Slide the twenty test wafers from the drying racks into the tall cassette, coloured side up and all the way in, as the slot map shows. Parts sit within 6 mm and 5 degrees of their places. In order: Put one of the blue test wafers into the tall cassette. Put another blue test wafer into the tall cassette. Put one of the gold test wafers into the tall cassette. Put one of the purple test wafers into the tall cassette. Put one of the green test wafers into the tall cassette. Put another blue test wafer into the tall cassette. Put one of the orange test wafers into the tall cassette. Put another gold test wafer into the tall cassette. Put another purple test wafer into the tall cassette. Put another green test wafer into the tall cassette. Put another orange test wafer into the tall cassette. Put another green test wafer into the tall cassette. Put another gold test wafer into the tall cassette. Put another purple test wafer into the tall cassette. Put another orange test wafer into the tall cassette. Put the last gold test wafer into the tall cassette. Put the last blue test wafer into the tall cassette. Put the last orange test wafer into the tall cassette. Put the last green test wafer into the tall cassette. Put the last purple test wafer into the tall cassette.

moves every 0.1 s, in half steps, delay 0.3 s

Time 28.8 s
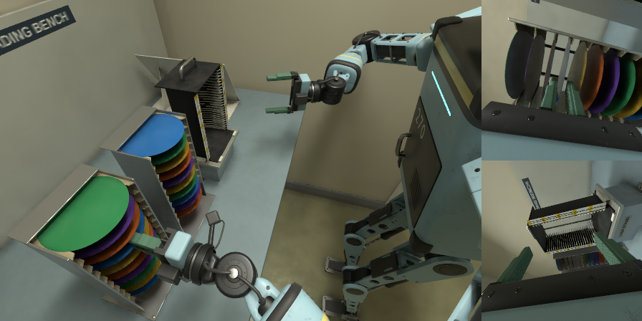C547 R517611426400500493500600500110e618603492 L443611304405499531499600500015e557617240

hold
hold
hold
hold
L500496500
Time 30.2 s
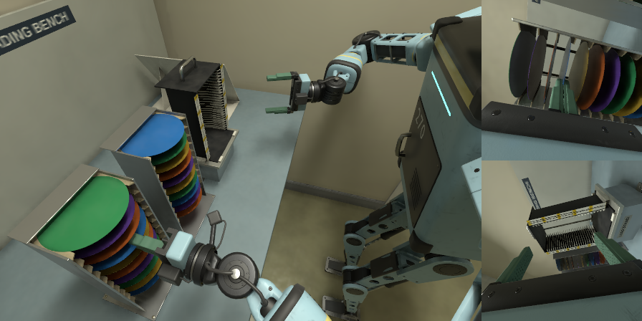C547 R517611426400500493500600500110e618603492 L446611303405500531500600500000e559616237

L547500483
L549500482
L555500483
L562500483
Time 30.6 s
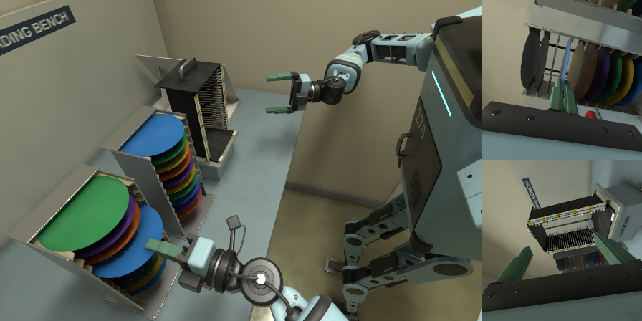C547 R517611426400500493500600500110e618603492 L456610299405499531500600500000e567612230

L567500485
L571500492e533442466
Re498492501 L571500513
L568500535
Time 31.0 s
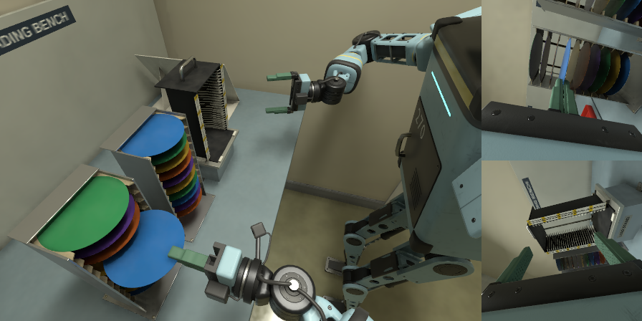C547 R517611426400500493500600500110e618603492 L469610296405500531500600500000e576605223

L556502558
L547506577
L539500590500500500500
L534500596
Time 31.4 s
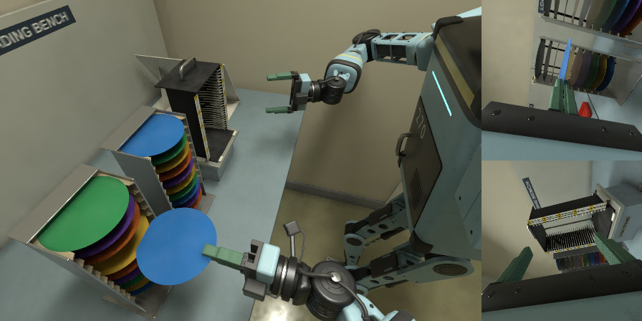C547 R517611426400500493500600500110e617602492 L484611300405500531500600500000e579603221

L532500597
L534500596
L534500594
L532500595
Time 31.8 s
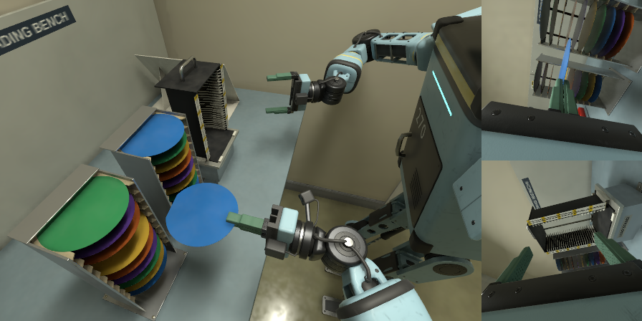C547 R517611426400500493500600500110e617602492 L491611317405500530500600500000e575619230

L528498596
L526496597
L528500596e479542607
L529502593
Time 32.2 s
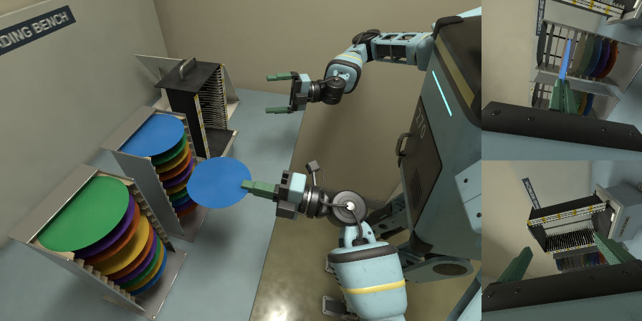C547 R517611426400500493500600500110e617602492 L498611338405500530500600500000e569637250

L529502593
R500498500 L531498593
L531498593
L529500593
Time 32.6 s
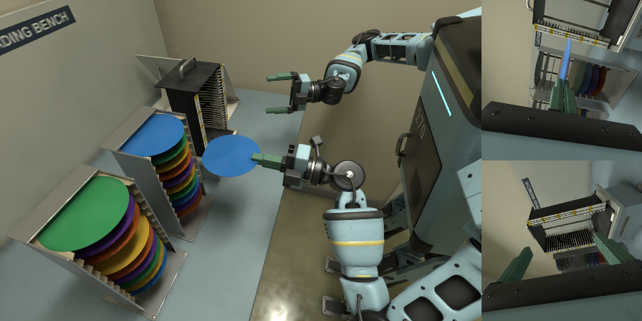C547 R517611426400500493500600500110e617602492 L505611361405500530500600500000e565649280

L525500593e502500592
L517500589
L501500575
L487502559
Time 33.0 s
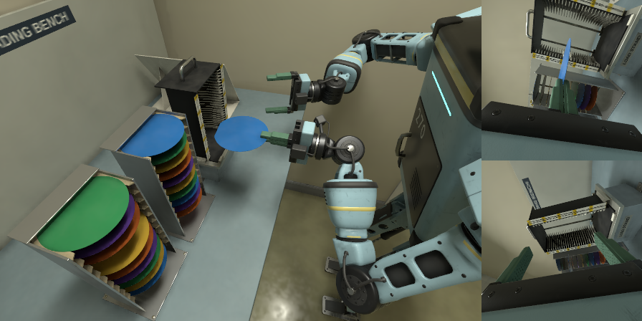C547 R517611426400500493500600500110e617602492 L512611381405500530500600500000e566651301

L482502535500502500500
L484502516
hold
hold
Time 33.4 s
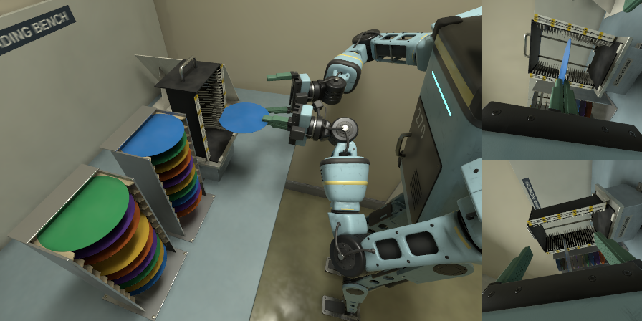C547 R517611426400500493500600500110e617602492 L511611396405500530500600500000e565649313

L500500500
hold
L498500501
L495498504
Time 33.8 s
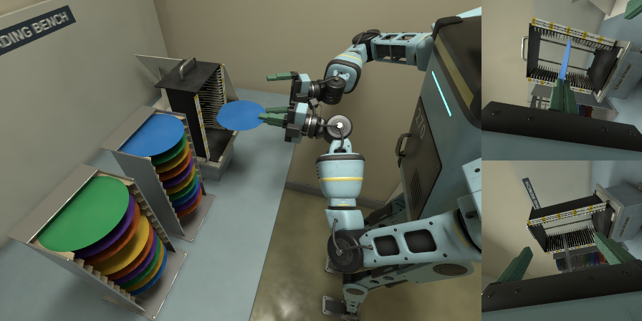C547 R517611426400500493500600500110e617602492 L510611397405500531500600500000e564649313

L488498508
L474498512
L463500516
L459498517
L461496516
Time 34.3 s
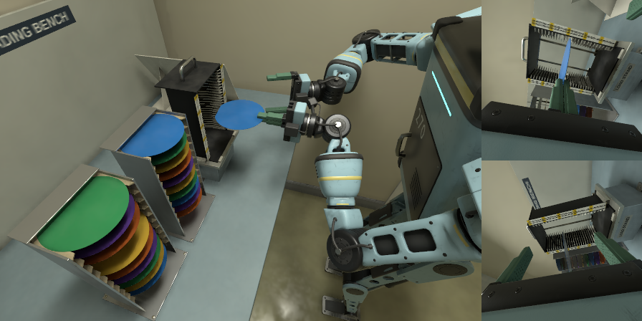C547 R517611426400500493500600500110e617602492 L508611398405500531500600500000e564648314

L473498513
L483500507
L492502502
hold
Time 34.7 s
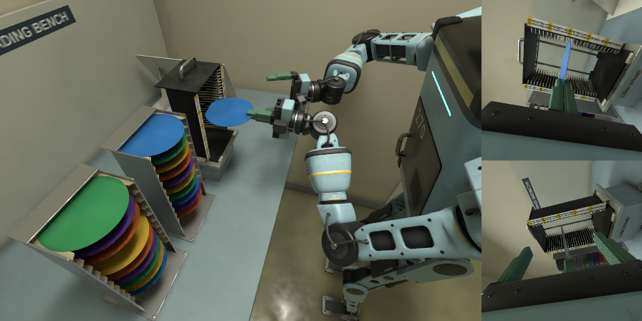C547 R517611426400500493500600500110e617602492 L499610402405500531500600500000e560645317

hold
L496500499
L490500501
L479498500
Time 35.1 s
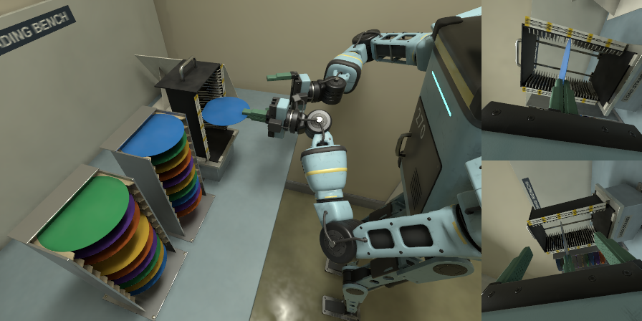C547 R517611426400500493500600500110e617602492 L498610403405500531500600500000e560645317

L473498502e484488501
L468498506
L466500511
L464498513
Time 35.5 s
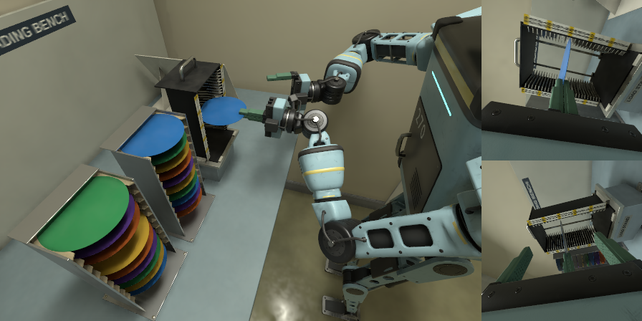C547 R517611426400500493500600500110e617602492 L494610403405500531500600500000e558643317

L464500513
L464502513
L466504511
L468502510
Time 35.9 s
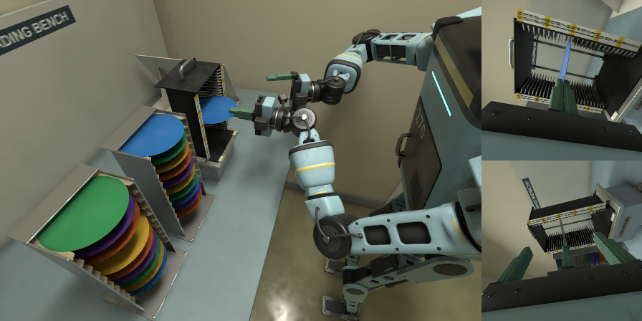C547 R517611426400500493500600500110e617602492 L486610405405500531500600500000e555640319

L469500508
L477502505
L486502502
hold
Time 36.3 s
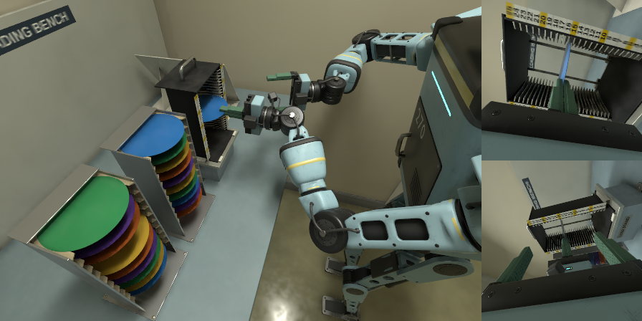C547 R517611426400500493500600500110e617602492 L480610408405500531500600500000e553638321

hold
hold
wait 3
L500500500500498500500
hold
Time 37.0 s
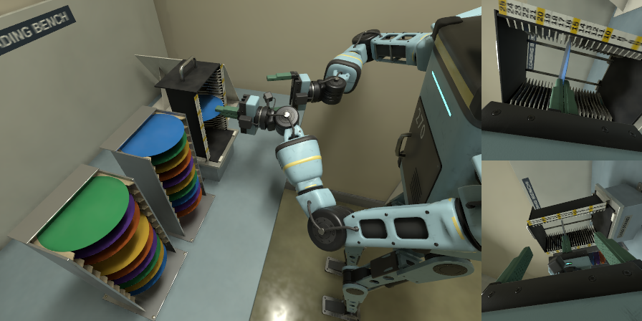C547 R517611426400500493500600500110e617602492 L477611408405500531500600500000e552637322

hold
hold
hold
hold
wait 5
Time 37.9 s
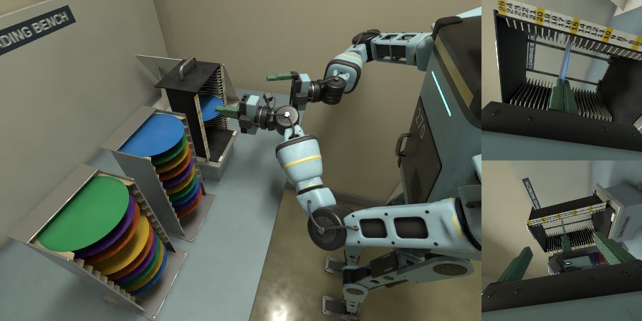C547 R517611426400500493500600500110e617602492 L477611408405500531500600500000e552637322

hold
L499500498500500500514
L499500498500500500508
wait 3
L506500500
L512500498
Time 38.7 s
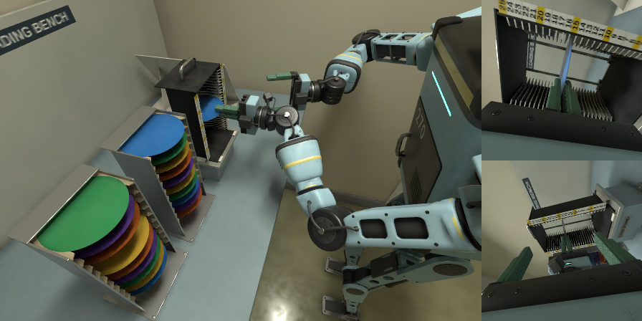C547 R517611426400500493500600500110e617602492 L477611408405500531500600500006e552637322

L522498495
L525498494
L519500494
L511500496
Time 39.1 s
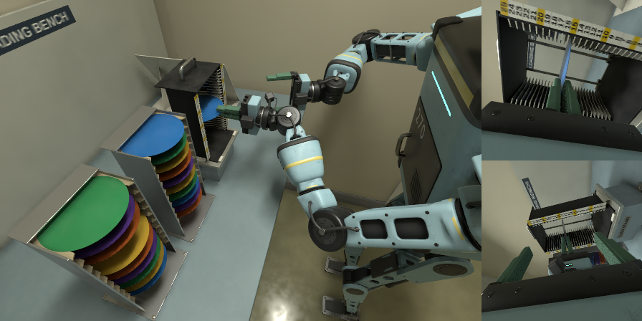C547 R517611426400500493500600500110e617602492 L480611407405500531500600500006e553638321

L504500499
hold
hold
L508498498
